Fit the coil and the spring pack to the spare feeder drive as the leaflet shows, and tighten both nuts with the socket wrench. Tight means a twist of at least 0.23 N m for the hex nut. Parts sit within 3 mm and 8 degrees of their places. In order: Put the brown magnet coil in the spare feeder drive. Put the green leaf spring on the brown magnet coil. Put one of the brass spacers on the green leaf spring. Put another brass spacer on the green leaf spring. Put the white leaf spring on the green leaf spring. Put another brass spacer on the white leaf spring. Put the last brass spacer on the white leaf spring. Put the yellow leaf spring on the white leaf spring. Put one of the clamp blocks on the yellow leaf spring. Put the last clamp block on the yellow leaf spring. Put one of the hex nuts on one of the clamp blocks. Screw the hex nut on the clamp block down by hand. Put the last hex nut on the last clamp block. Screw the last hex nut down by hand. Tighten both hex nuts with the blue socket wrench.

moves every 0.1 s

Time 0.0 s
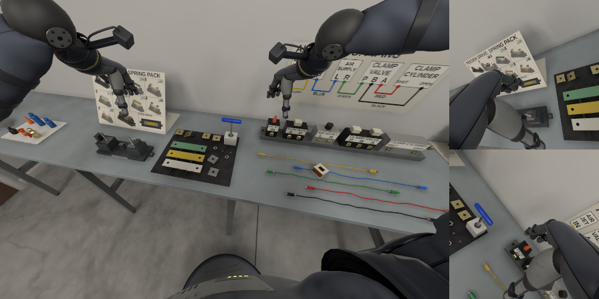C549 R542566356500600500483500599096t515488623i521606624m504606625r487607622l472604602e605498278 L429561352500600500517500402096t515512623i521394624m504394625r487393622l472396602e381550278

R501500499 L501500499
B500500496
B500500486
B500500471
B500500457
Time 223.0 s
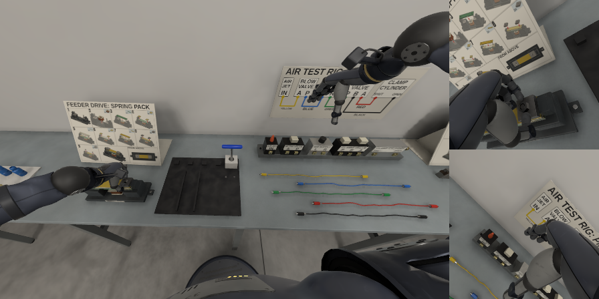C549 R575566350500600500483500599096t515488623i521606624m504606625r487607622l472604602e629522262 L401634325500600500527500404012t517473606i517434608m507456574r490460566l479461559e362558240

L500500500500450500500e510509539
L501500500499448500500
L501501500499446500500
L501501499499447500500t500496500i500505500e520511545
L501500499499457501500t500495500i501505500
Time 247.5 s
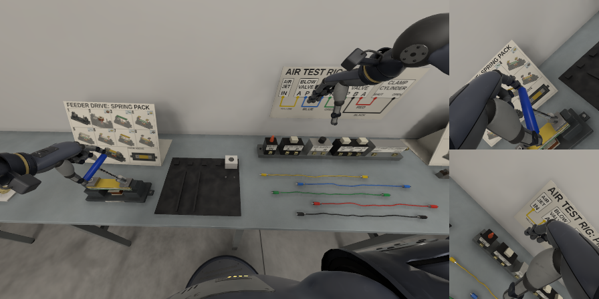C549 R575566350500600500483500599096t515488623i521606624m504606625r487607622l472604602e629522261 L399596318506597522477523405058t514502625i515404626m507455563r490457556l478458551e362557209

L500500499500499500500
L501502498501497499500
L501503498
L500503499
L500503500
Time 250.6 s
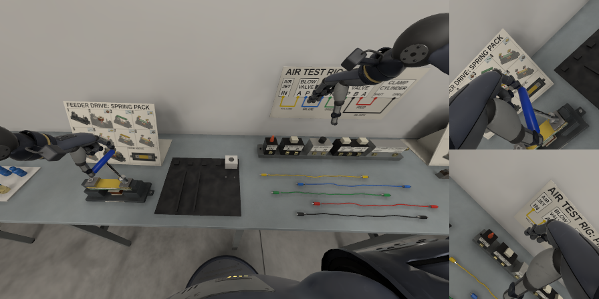C549 R575567350500600500483500599096t515488623i521606624m504606625r487607622l472604602e629522261 L401597324502600505480505402058t515502625i515404626m507455563r490457556l478458551e360549225

L497498486509500498500
L496498486509500498500
L496499487509500497500
L498499490508500498500
L499499493505500498500
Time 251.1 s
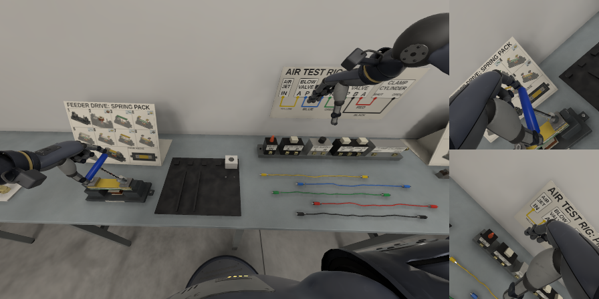C549 R575566350500600500483500599096t515488623i521606624m504606625r487607622l472604602e629522262 L399596318505598520480521404058t515502625i515404626m507455563r490457556l478458551e362556210

L499499496502500499500
hold
hold
hold
L499501500501501500500
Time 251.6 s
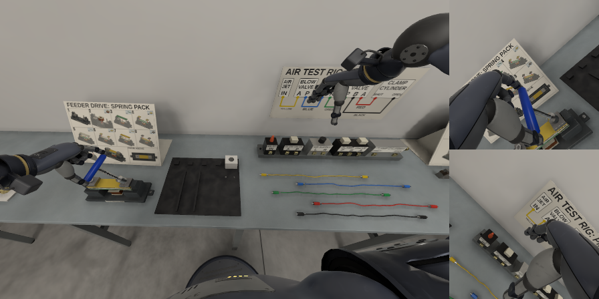C549 R575566350500600500483500599096t515488623i521606624m504606625r487607622l472604602e629522262 L399596317506597523480524405058t515502625i515404626m507455563r490457556l478458551e362557208

L499503500
L499504500
L500504501
hold
L500500501
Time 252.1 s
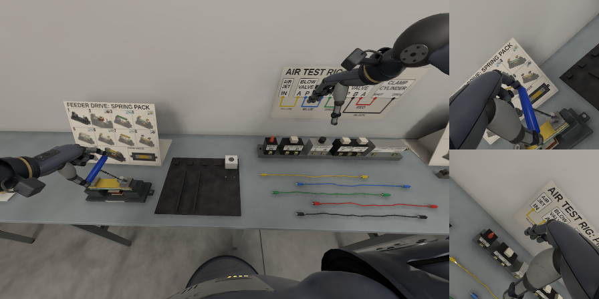C549 R575566350500600500483500599096t515488623i521606624m504606625r487607622l472604602e629522262 L399598317506597524479524405058t515502625i515404626m507455563r490457556l478458551e362557208

L500499502
L501499502
L501500501
Lt503457497
L501501502498500501500
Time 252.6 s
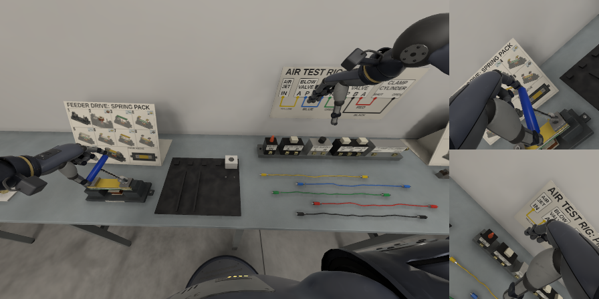C549 R575566350500600500483500599096t515488623i521606624m504606625r487607622l472604602e629522262 L399598318506597524479524405058t515503625i515404626m507455563r490457556l478458551e362556209

L501501505496500501500
L501500507496500501500
L502499506495500502500
L502499506495500502500
L502500506495500501500
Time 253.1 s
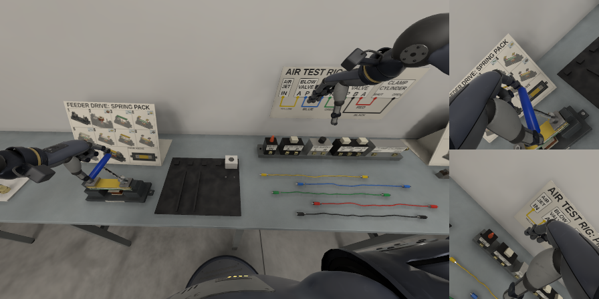C549 R575566350500600500483500599096t515488623i521606624m504606625r487607622l472604602e629522262 L400598321504599515479516404058t516503625i515404626m507455563r490457556l478458551e361553216

L502500506495500501500
L501500506495500501500
L501500506495500501500
L502500506495500501500
L502501506495500502500e501489516
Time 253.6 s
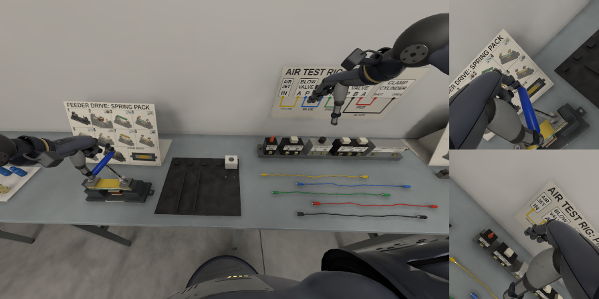C549 R575566350500600500483500599096t515488623i521606624m504606625r487607622l472604602e629522262 L400598324502600506479506403058t516502625i515404626m507455563r490457556l478458551e360550224

L502500506496500502500
L501499504497500501500
hold
hold
hold
